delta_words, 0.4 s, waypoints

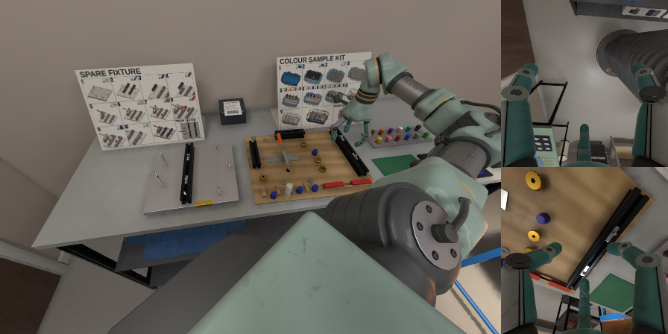R 359 460 553, -1 100 0, 99 1 15, 77, tips 0 -47 147, 41 23 146, -41 23 146. L -437 228 -94, 0 100 0, 73 0 68, 142, tips 0 82 147, 71 -41 147, -71 -41 147. Base. Head -43 49. Camera 552, 0 75 66, 100 0 0

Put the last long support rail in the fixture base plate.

R right 32 down 15 away 7 tipright 1 open 1t500500500i501501500m499500500 L left 1 near 1 tipaway 0 B500500501 E502500
